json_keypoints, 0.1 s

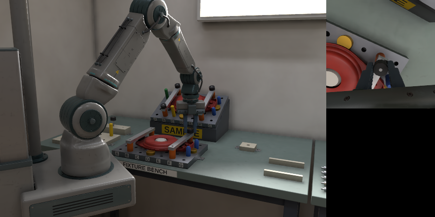R 531 173 83, 1 1 -100, 93 -37 1, 27. Base. Camera -140 -925 455, 44 87 -22, 90 -45 0
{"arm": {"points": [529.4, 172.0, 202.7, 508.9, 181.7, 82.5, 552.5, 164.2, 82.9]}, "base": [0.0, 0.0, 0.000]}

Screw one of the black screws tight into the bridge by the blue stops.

{"arm": {"points": [528.4, 172.7, 202.8, 520.2, 177.1, 82.7, 538.8, 169.6, 82.9]}, "base": [-0.1, 0.0, 0.000]}
